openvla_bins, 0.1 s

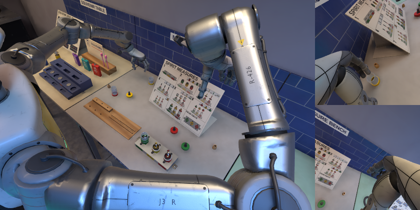R 180 -62 607, -1 70 72, 80 -42 42, 104, tips 9 -10 133, 25 112 135, 7 113 135, -11 113 131. L -124 -254 1302, 0 70 72, -99 -10 10, 58, tips 13 -14 134, 25 -88 135, 7 -88 135, -11 -44 71. Base. Camera 892, 1 -70 -72

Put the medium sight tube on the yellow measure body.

128 128 128 128 128 128 255 128 128 128 128 128 128 128 128 128 128 128 128 128 128 128 128 128 128 143 128 128 128 128 128 128 128 128 128 128 128 128 130 139 121
